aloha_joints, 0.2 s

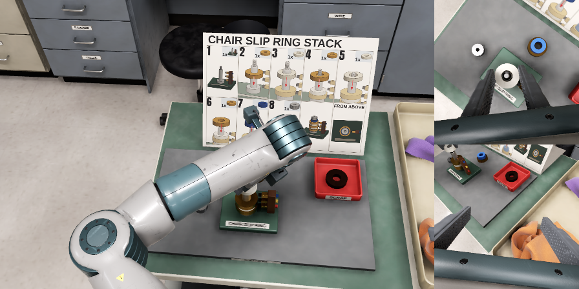R joints 59 23 -43 113 -115 82 25, 637 28 191, 34 66 -67, 75 -62 -23, 128. L joints 86 57 -79 103 -113 102 99, 646 445 138, 21 32 -92, 84 -54 0, 43. Torso joints 690. Camera 72 284 1013, 58 23 -78, 31 -95 -5
[1.507, 0.988, -1.387, 1.800, -1.972, 1.782, 1.737, 0.33, 1.032, 0.400, -0.749, 1.973, -2.010, 1.427, 0.433, 1.00, 0.690]

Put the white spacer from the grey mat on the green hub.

[1.479, 0.992, -1.395, 1.806, -1.992, 1.756, 1.747, 0.25, 1.032, 0.400, -0.748, 1.973, -2.009, 1.427, 0.433, 1.00, 0.690]
